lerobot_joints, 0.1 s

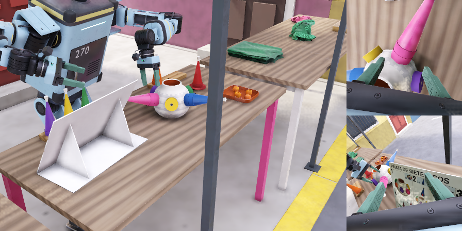R joints 72 121 -66 136 -1 24 -78, 363 -360 324, 68 64 -36, 60 -77 -22, 84. L joints 103 26 -89 118 -108 83 -16, 418 33 169, 21 -15 -97, -92 29 -25, 80. Torso joints 462. Base. Camera 1205 -1279 797, -40 79 -46, 89 46 0
{"right_j1.pos": 71.9, "right_j2.pos": 120.7, "right_j3.pos": -66.3, "right_j4.pos": 135.6, "right_j5.pos": -1.4, "right_j6.pos": 23.8, "right_j7.pos": -77.6, "right_grip.pos": 76, "left_j1.pos": 103.3, "left_j2.pos": 26.2, "left_j3.pos": -89.0, "left_j4.pos": 118.1, "left_j5.pos": -108.2, "left_j6.pos": 83.0, "left_j7.pos": -15.7, "left_grip.pos": 73, "t1.pos": 461.6, "forward.pos": 0.0, "left.pos": 0.0, "turn_left.pos": 0.0}

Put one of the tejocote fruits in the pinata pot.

{"right_j1.pos": 71.7, "right_j2.pos": 120.5, "right_j3.pos": -66.5, "right_j4.pos": 135.5, "right_j5.pos": -1.5, "right_j6.pos": 23.6, "right_j7.pos": -77.7, "right_grip.pos": 76, "left_j1.pos": 104.6, "left_j2.pos": 31.2, "left_j3.pos": -87.9, "left_j4.pos": 120.7, "left_j5.pos": -106.8, "left_j6.pos": 83.7, "left_j7.pos": -8.7, "left_grip.pos": 73, "t1.pos": 462.6, "forward.pos": 0.1, "left.pos": 0.1, "turn_left.pos": 0.0}
